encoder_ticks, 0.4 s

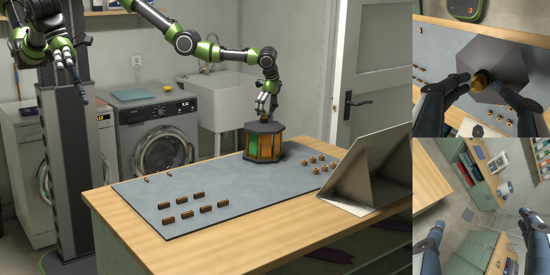R joints 2 51 73 15 -107 23, 846 -223 1348, 80 -4 -59, 53 -41 74, 126, tips 0 -75 146, 12 74 147, -12 74 147. L joints 43 46 41 -18 -75 -122, 550 651 1057, 4 -32 -95, -13 94 -32, 38, tips 0 27 145, 12 -27 147, -12 -28 147. Torso joints 841. Base. Camera 1947 -536 1573, -80 51 -32, 54 84 -2
2074,2624,2884,2219,827,2310,126,0,-75,146,12,74,147,-12,74,147,2538,2570,2516,1848,1195,654,38,0,27,145,12,-27,147,-12,-28,147,841,0,0,2048

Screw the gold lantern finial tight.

2074,2624,2884,2219,827,2309,126,0,-75,146,12,74,147,-12,74,147,2538,2563,2573,1852,1148,639,38,0,27,145,12,-27,147,-12,-27,147,841,0,0,2048
